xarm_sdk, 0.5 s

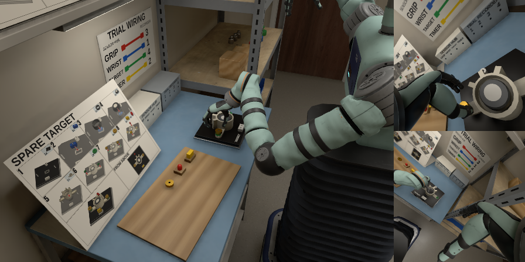R 266 -183 434, -34 7 -94, 92 -19 -34, 81, tips 13 -10 103, 18 89 104, 3 90 105. L 490 30 63, 0 0 -100, -97 -26 0, 39, tips 13 -13 105, 20 -65 105, 6 -66 105. Base. Camera 274 894 712, 26 -75 -61, -95 -32 0
right.set_servo_cartesian([266.4, -183.1, 433.7, -159.9, -0.1, 78.2])
right.set_gripper_position(850)
right.move_thumb(12.6, -10.4, 103.3)
right.move_index(17.8, 89.1, 104.2)
right.move_middle(3.4, 89.6, 105.2)
left.set_servo_cartesian([490.4, 30.3, 63.1, -179.9, -0.3, -75.1])
left.set_gripper_position(416)
left.move_thumb(12.9, -13.2, 104.5)
left.move_index(19.8, -65.0, 105.0)
left.move_middle(5.7, -65.6, 105.2)
base.move(0.0, 0.0, 0.0)

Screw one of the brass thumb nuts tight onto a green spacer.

right.set_servo_cartesian([266.7, -183.3, 433.6, -159.9, 0.0, 78.2])
right.move_thumb(12.6, -10.2, 103.3)
right.move_index(17.8, 89.0, 104.3)
right.move_middle(3.4, 89.4, 105.3)
left.set_servo_cartesian([479.7, 43.5, 55.5, -179.7, -0.2, -55.9])
left.set_gripper_position(417)
left.move_thumb(13.0, -12.8, 104.5)
left.move_index(19.9, -65.3, 105.0)
left.move_middle(5.7, -65.4, 104.8)
